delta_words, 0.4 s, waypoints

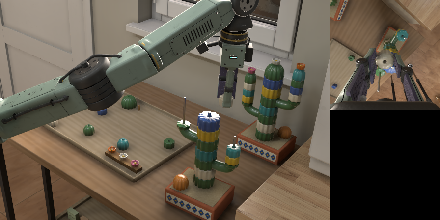R 166 545 1009, -1 100 0, -7 0 -100, 33. Base. Camera 860, 1 50 86, 100 -3 0

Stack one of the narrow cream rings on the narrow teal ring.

R right 23 down 26 near 26 ccw 1 tipright 1 close 6
